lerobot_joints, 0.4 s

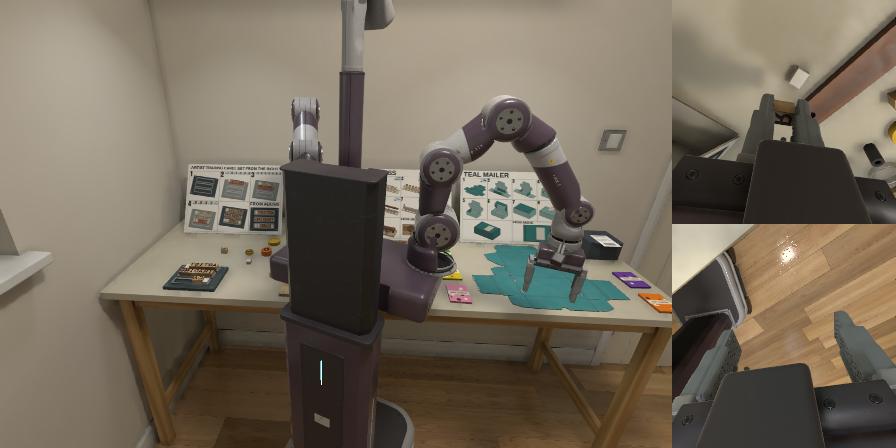R joints 74 -4 40 108 0 37 -75, 142 -477 147, 0 0 -100, 0 -100 0, 94. L joints 30 44 -9 118 0 27 -67, 397 380 80, 1 0 -100, -60 -80 -1, 21. Torso joints 678. Base. Camera -788 -321 674, 82 40 -41, 44 -90 1
{"right_j1.pos": 74.5, "right_j2.pos": -3.6, "right_j3.pos": 39.6, "right_j4.pos": 107.6, "right_j5.pos": 0.4, "right_j6.pos": 36.6, "right_j7.pos": -74.8, "right_grip.pos": 100, "left_j1.pos": 29.8, "left_j2.pos": 43.8, "left_j3.pos": -9.5, "left_j4.pos": 118.1, "left_j5.pos": 0.4, "left_j6.pos": 26.9, "left_j7.pos": -67.0, "left_grip.pos": 22, "t1.pos": 678.1, "forward.pos": 0.0, "left.pos": 0.0, "turn_left.pos": 0.0}

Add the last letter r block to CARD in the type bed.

{"right_j1.pos": 74.5, "right_j2.pos": -3.6, "right_j3.pos": 39.6, "right_j4.pos": 107.6, "right_j5.pos": 0.4, "right_j6.pos": 36.5, "right_j7.pos": -74.9, "right_grip.pos": 100, "left_j1.pos": 45.8, "left_j2.pos": 35.2, "left_j3.pos": -4.6, "left_j4.pos": 131.5, "left_j5.pos": 0.3, "left_j6.pos": 17.8, "left_j7.pos": -49.4, "left_grip.pos": 17, "t1.pos": 678.1, "forward.pos": 0.0, "left.pos": -0.1, "turn_left.pos": 0.0}
